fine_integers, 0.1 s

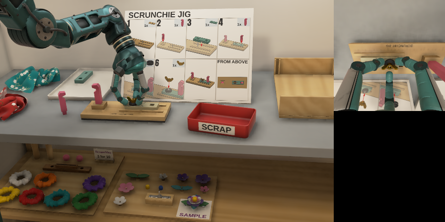R 460 -194 54, 0 0 -100, 42 91 0, 32, tips 0 -22 152, 21 12 152, -22 13 152. Camera -575 -635 541, 86 28 -43, 28 -96 -6
46046,-19399,5422,-6813,-30655,-14,3171,0,-2211,15240,2110,1218,15209,-2250,1299,15194

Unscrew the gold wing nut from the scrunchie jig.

46043,-19398,5420,-6813,-30655,-15,2452,0,-1711,15240,1793,1066,15210,-2038,1150,15196
